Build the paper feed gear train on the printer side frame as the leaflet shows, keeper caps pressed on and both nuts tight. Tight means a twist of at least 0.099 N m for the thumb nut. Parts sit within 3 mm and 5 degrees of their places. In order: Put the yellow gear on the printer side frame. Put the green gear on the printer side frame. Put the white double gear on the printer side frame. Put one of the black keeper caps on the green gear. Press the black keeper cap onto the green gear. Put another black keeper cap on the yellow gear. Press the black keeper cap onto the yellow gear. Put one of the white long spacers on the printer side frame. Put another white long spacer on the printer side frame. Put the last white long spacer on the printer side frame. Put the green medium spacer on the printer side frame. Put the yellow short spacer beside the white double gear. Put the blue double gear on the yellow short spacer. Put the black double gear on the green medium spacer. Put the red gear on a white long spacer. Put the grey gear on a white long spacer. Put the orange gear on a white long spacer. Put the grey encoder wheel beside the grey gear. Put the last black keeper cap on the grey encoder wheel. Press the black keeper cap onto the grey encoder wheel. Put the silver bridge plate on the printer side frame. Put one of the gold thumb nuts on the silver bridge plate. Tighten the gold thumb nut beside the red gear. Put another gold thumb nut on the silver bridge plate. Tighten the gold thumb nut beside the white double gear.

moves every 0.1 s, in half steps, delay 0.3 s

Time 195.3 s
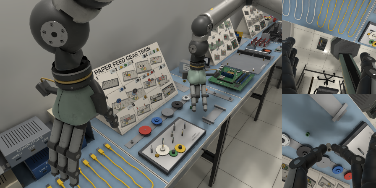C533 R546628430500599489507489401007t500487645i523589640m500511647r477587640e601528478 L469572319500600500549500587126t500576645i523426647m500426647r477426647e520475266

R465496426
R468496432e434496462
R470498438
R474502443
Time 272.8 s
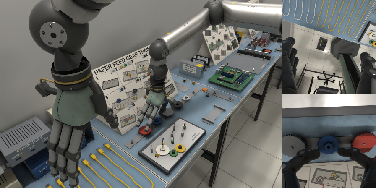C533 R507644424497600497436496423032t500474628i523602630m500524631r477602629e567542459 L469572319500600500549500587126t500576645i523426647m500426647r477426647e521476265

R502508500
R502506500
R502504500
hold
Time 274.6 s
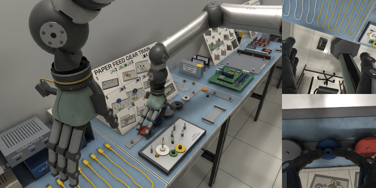C533 R507648424497600497436496423015t500481630i523602630m500514631r477602629e567545458 L469572319500600500549500587126t500576645i523426647m500426647r477426647e521476265

Rt500503498i500493505m500494497r500494505
Rt500503499i500494505r500494505
Ri500494505r500494505
Ri500493505r500493505
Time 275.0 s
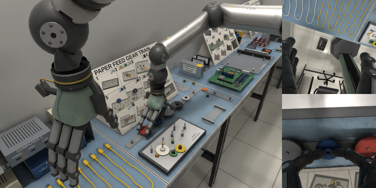C533 R507648424497600497436496423014t500482629i523600632m500513630r477599632e567545458 L469573319500600500549500587126t500576645i523426647m500426647r477426647e521476265

Ri500496503r500495503
Rr500498501
Ri500498501r500497502
R502498502i500499501m500495498r500495503
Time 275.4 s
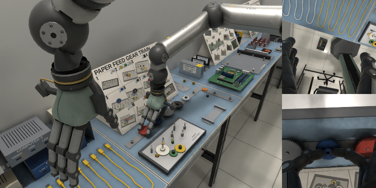C533 R507648424497600497436496423013t500482629i523593637m500513630r477593637e567545458 L469572319500600500549500587126t500576645i523426647m500426647r477426647e521476265

R502494502
R502492502i500498501r500496502
R502490500t500503499i500499500m500494498r500497502
R502486500r500497502
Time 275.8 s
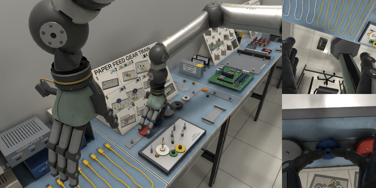C533 R507648423497600497436496423013t500482629i523591639m500512630r477590639e567545458 L469572319500600500549500587126t500576645i523426647m500426647r477426647e521476265

R502482500i500497502r500497502
R502482500t500504498i500495503m500495497r500499500
R502484502
R502484502
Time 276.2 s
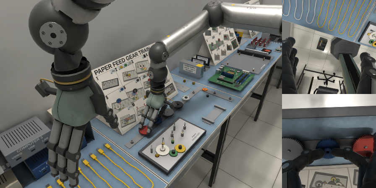C533 R507646424497600497436496423013t500482629i523590639m500512631r477586642e567544459 L469573319500600500549500587126t500576645i523426647m500426647r477426647e521476265

R502486500i500498501r500498501
R502490500
R504492500i500498501
hold
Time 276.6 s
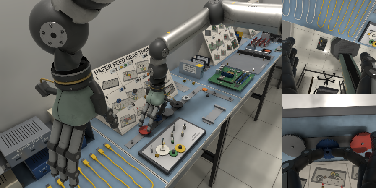C533 R506643424497600497436496423013t500482629i523585642m500512631r477584642e567542459 L469572319500600500549500587126t500576645i523426647m500426647r477426647e521476265

hold
hold
R502496500
R502494500
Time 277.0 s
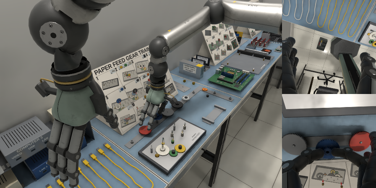C533 R507642424497600497436496423013t500482629i523583643m500512631r477582643e568541459 L469572319500600500549500587126t500576645i523426647m500426647r477426647e521476265

R502490498
R502486496e496488496
R502482494
R504480494
R506480494500496500500
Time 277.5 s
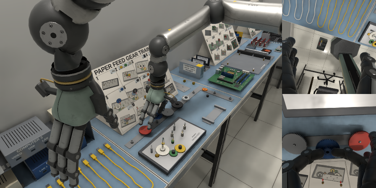C533 R507640423497600497436496423013t500482629i523583643m500512631r477582643e568540459 L469572319500600500549500587126t500576645i523426647m500426647r477426647e521475265

R503476492500492500500
R505476486502484500500
R505476480502476500500
R506482474502470500500
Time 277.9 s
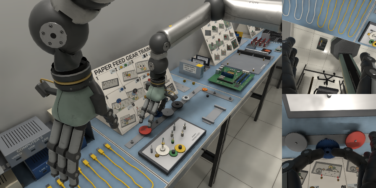C533 R507636422497600497437496422013t500482629i523583643m500512631r477582643e568538459 L469573319500600500549500587126t500576645i523426647m500426647r477426647e521475265

R506486470502468500500
R506490468502468500500
R506490468502468500500
R508492465502466500500
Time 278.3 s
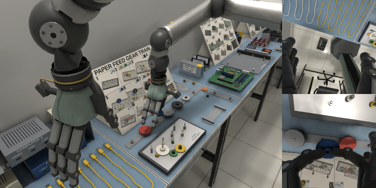C533 R508632417498600498453497412013t500482629i523583643m500512631r477582643e566535458 L469573319500600500549500587126t500576645i523426647m500426647r477426647e521475265

R506494466502466500500e483486479
R506498468502466502500
R506500470502468502500
R508500469502468500500
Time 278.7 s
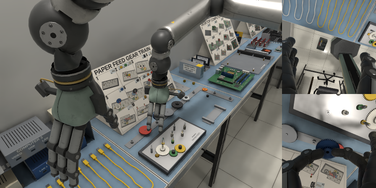C533 R508630409499600499479499402013t500482629i523583643m500512631r477582643e562532453 L469572319500600500549500587126t500576645i523426647m500426647r477426647e521475265

R506498468502466502500
R506498466502466502500
R508500465502466502500
R508500467502468502500
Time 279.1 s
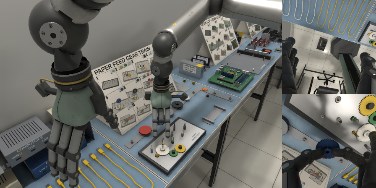C533 R509631402498600501504501400013t500482629i523583643m500512631r477582643e559530449 L469573319500600500549500587126t500576645i523426647m500426647r477426647e520475265

R508500467502468502500
R506500470500470502500
R506500472500474502500e489492479
R506502474500482500500
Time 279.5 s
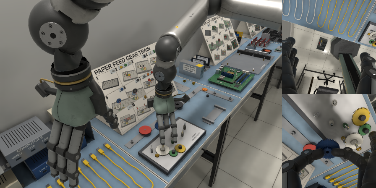C533 R510631396497600501526502403013t500482629i523583643m500512631r477582643e557529446 L469573319500600500549500587126t500576645i523426647m500426647r477426647e520475265

R507506476500490500500
R505510482
R505514488
R505514492
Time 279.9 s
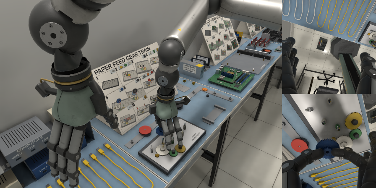C533 R511632389496600501542503409013t500482629i523583643m500512631r477582643e554528441 L469572319500600500549500587126t500576645i523426647m500426647r477426647e521475265

R504510496
R502506498
hold
hold
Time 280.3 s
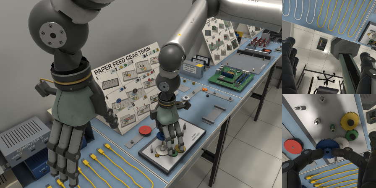C533 R511635386496600501542503409013t500482629i523583643m500512631r477582643e553531439 L468573319500600500549500587126t500576645i523426647m500426647r477426647e521475265

hold
R504500500
hold
R502502500
R502504502
R502504502
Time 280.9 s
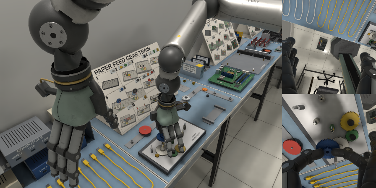C533 R511635386496600501542503409013t500482629i523583643m500512631r477582643e552531439 L469573319500600500549500587126t500576645i523426647m500426647r477426647e521475265

R502502500
R502502500
R504502500
hold
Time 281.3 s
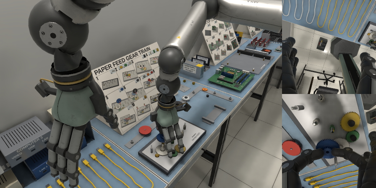C533 R511636386496600501542503409013t500482629i523583643m500512631r477582643e552532439 L469573319500600500549500587126t500576645i523426647m500426647r477426647e521475265

R502500500
R502502500
R502504500
R502504500
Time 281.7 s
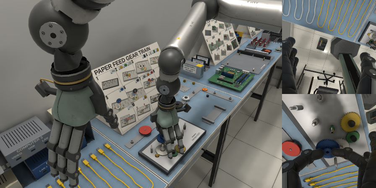C533 R511637386496600501542503409013t500482629i523583643m500512631r477582643e552532439 L469573319500600500549500587126t500576645i523426647m500426647r477426647e521475265

R502504500
R502504500
R504504500
R504506500
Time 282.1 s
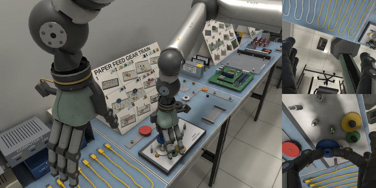C533 R511638386496600501542503409013t500482629i523583643m500512631r477582643e552533439 L469573319500600500549500587126t500576645i523426647m500426647r477426647e521475265

R504506500
R502506500
R502506502
R504506502
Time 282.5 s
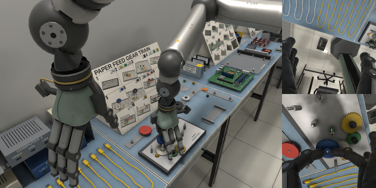C533 R511639386496600501542503409012t500482629i523583643m500512630r477582643e552534439 L469573319500600500549500587126t500576645i523426647m500426647r477426647e521475265

R504504502
R504504500
R504506500
R504506500
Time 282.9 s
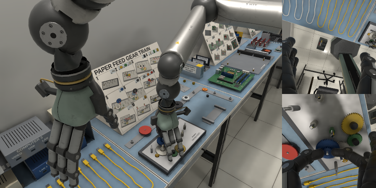C533 R511641386496600501542503409012t500482629i523583643m500512630r477582643e552535439 L469573319500600500549500587126t500576645i523426647m500426647r477426647e521475265

R502504500
hold
R502500500
hold
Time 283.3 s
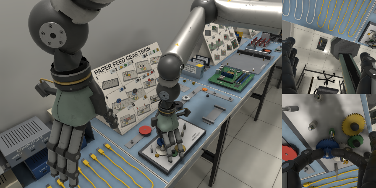C533 R511642386496600501542503409012t500482629i523583643m500512630r477582643e552536439 L468573319500600500549500587126t500576645i523426647m500426647r477426647e521475265

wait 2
Rt500502499m500498499
Rt500501500m500499500
Rt500499500m500501500
hold
Rt500498500m500502500
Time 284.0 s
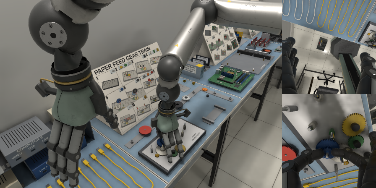C533 R511643386496600501542503409013t500482629i523583643m500512630r477582643e552536439 L469573319500600500549500587126t500576645i523426647m500426647r477426647e521475265

Rt500498500i500501499m500503500r500501499
Rt500495500i500510494m500507500r500511494
Rt500494500i500513491m500509500r500514492
Rt500496500i500515490m500507500r500513491
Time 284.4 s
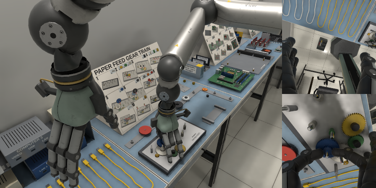C533 R511643386496600501542503409015t500480629i523583643m500513631r477582643e552536439 L469573319500600500549500587126t500576645i523426647m500426647r477426647e521475265

Rt500499499i500511492r500510492
Ri500507494r500507494
Ri500503497r500508493
hold
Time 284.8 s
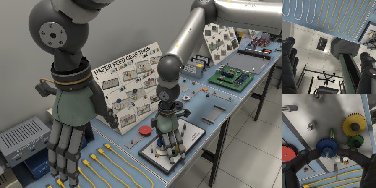C533 R511643386496600501542503409028t500476629i523597634m500521631r477595636e552536439 L469573319500600500549500587126t500576645i523426647m500426647r477426647e521475265

Rt500500501i500504496
Ri500504496
R502494500r500504496
R502484500
R502474500
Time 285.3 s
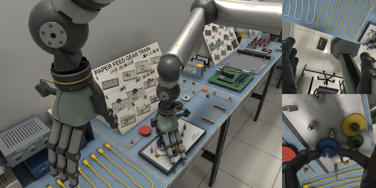C533 R511643386496600501542503409028t500476629i523599633m500522631r477600632e552536439 L469573319500600500549500587126t500576645i523426647m500426647r477426647e521475265

R504466504
R507460510i500504496
R509460521
R514468539
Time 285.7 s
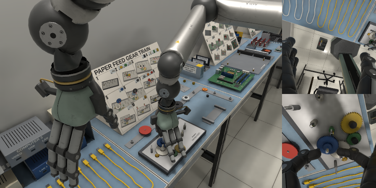C533 R511639386496600501542503409028t500476629i523598633m500522631r477600631e552534439 L468573319500600500549500587126t500576645i523426647m500426647r477426647e521475265

R519478553e528478538
R522486561500498500500i500504496
R524494567500496498500
R524500569498494498500
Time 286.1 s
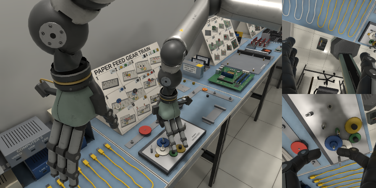C533 R513632392496600501542503409028t500476629i523598633m500522631r477600631e555529444 L469573319500600500549500587126t500576645i523426647m500426647r477426647e521475265

R523500573498492498500
R525500575500492498500i500504496
R527498574500492498500
R527498573498492496500e546492535
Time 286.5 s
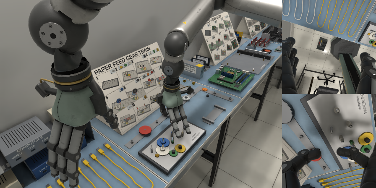C533 R518631406496600500546502411028t500476629i523598633m500522631r477600631e564527454 L469573319500600500549500587126t500576645i523426647m500426647r477426647e520475265

R527498573498492496500e544492531
R524496571500492498500i500504496e544494531
R524496569500494498500e544496529
R526500571498494498500e542498525
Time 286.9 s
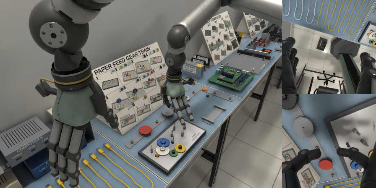C533 R523631422499600499551500414028t500476629i523598634m500522631r477600631e574526463 L469573319500600500549500587126t500576645i523426647m500426647r477426647e520475265

R524500571498492498500e542500523
R524502567500492496500e533502518
R524508563500494496500i500504497e529506514
R519514555500496498500e523508513
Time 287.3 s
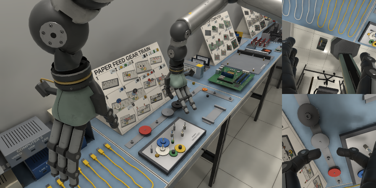C533 R528630438500600497556498417028t500476629i523597634m500522631r477600631e585524470 L469572319500600500549500587126t500576645i523426647m500426647r477426647e520475265

R517524541e515514509
R512534527i500504496e502518506
R507536514
R502532506i500504497
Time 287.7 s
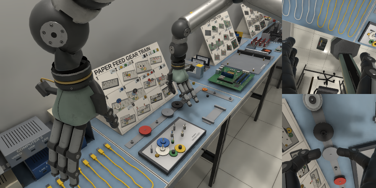C533 R533633450502600497559496419028t500476629i523599633m500522631r477600631e592525474 L469572319500600500549500587126t500576645i523426647m500426647r477426647e521475265

R502526502
R504516500
R504508498i500501499
hold
